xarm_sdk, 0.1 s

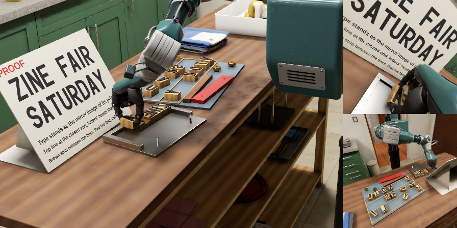R 467 138 54, 0 0 -100, 99 -10 0, 23, tips 15 20 124, 15 72 125, 7 45 63, -10 42 56, -22 42 51. Base. Camera -291 1236 664, 45 -79 -41, -88 -48 -5
arm.set_servo_cartesian([467.0, 138.0, 53.9, 179.9, -0.3, 84.2])
arm.set_gripper_position(207)
arm.move_thumb(15.1, 20.3, 124.2)
arm.move_index(14.7, 72.2, 125.4)
arm.move_middle(6.7, 45.2, 62.6)
arm.move_ring(-9.7, 42.2, 56.2)
arm.move_little(-21.8, 42.0, 50.6)
base.move(0.0, 0.0, 0.0)

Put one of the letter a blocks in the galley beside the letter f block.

arm.set_servo_cartesian([468.9, 137.9, 47.7, 179.2, 0.1, 84.2])
arm.set_gripper_position(75)
arm.move_thumb(16.0, 32.1, 122.2)
arm.move_index(16.1, 60.6, 123.3)
arm.move_middle(6.8, 44.4, 63.0)
arm.move_ring(-9.8, 42.4, 56.1)
arm.move_little(-21.3, 41.1, 51.1)
